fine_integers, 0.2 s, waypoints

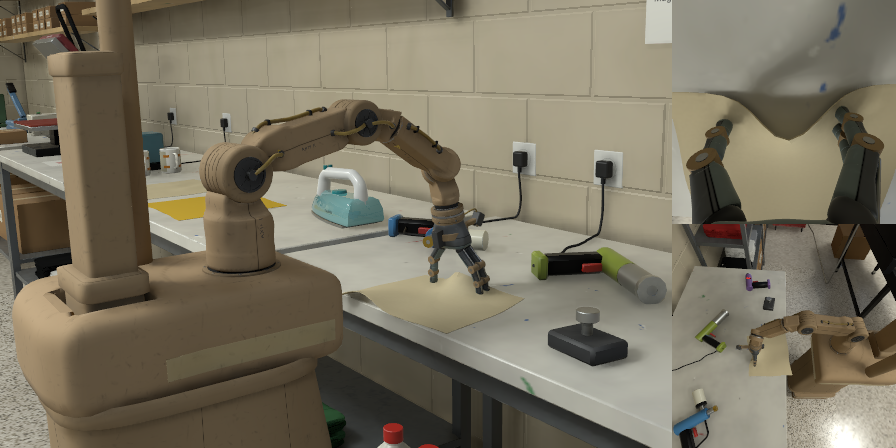R 513 25 15, 17 0 -98, 17 -98 3, 103, tips 0 -61 121, 10 56 123, -10 57 123. Camera -465 -1129 445, 51 83 -20, 85 -53 -4
51252,2517,1467,31052,2745,2730,10302,0,-6098,12112,967,5613,12329,-967,5675,12334

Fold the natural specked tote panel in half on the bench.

51267,2500,1049,31102,2749,2713,10590,0,-7210,11706,967,6877,12027,-967,7385,11766
